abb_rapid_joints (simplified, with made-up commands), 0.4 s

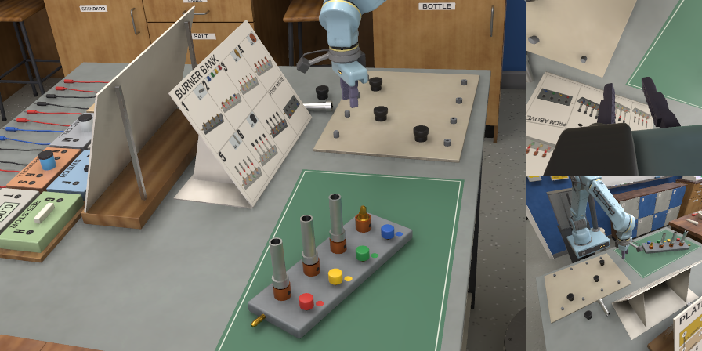R joints -3 33 8 91 -23 65 140, 596 81 155, 0 0 -100, -57 82 0, 36. Torso joints 517. Base. Camera 257 1522 860, 31 -80 -52, -95 -30 -11
MoveAbsJ [-3.4,33.2,7.8,91.4,-22.9,65.5,140.4], v10, fine, tool0;
g_MoveTo 35.5;
Set_torso [517.0];
Set_base [0.0,0.0,0.0];

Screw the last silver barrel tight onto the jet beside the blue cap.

MoveAbsJ [3.2,36.4,3.2,86.9,-20.3,66.7,139.0], v300, fine, tool0;
Set_base [0.0,0.1,0.0];
